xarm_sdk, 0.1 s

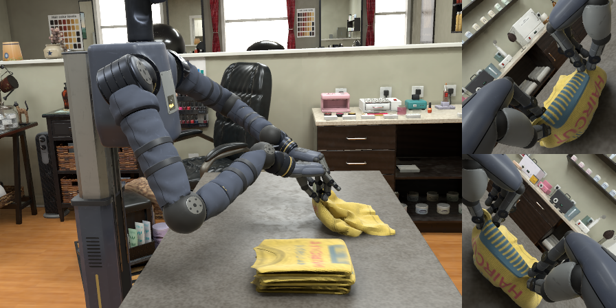R 531 4 103, 39 12 -91, 83 38 40, 0, tips 16 35 125, 22 49 125, 6 49 126, -12 47 121, -27 88 110. L 535 123 96, 37 -16 -91, -79 46 -40, 3, tips 16 -34 126, 25 -51 126, 4 -53 127, -13 -48 122, -27 -49 109. Base. Camera 444 -1344 543, -12 97 -23, 99 11 -4
right.set_servo_cartesian([531.0, 4.0, 102.6, 156.2, 2.6, 113.3])
right.set_gripper_position(0)
right.move_thumb(16.0, 34.9, 125.4)
right.move_index(21.9, 48.7, 125.1)
right.move_middle(5.7, 48.9, 126.4)
right.move_ring(-12.1, 46.8, 121.1)
right.move_little(-27.3, 87.6, 109.7)
left.set_servo_cartesian([535.4, 123.4, 96.1, -156.3, 2.6, -118.9])
left.set_gripper_position(23)
left.move_thumb(15.6, -34.4, 125.5)
left.move_index(24.7, -50.9, 125.9)
left.move_middle(3.9, -53.1, 126.7)
left.move_ring(-12.9, -47.9, 122.3)
left.move_little(-27.2, -49.3, 109.1)
base.move(0.0, 0.0, 0.0)

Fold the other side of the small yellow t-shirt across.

right.set_servo_cartesian([516.3, 5.5, 95.5, 154.9, 3.3, 113.3])
right.set_gripper_position(4)
right.move_thumb(18.3, 65.1, 112.6)
right.move_index(18.9, 32.9, 118.2)
right.move_middle(5.1, 39.9, 121.4)
right.move_ring(-12.1, 47.5, 121.6)
right.move_little(-27.1, 88.9, 109.7)
left.set_servo_cartesian([520.7, 124.9, 90.0, -155.0, 3.2, -118.8])
left.set_gripper_position(0)
left.move_thumb(18.5, -65.3, 112.8)
left.move_index(19.2, -34.9, 118.2)
left.move_middle(4.2, -43.3, 121.2)
left.move_ring(-12.7, -48.0, 121.8)
left.move_little(-27.1, -49.3, 109.1)
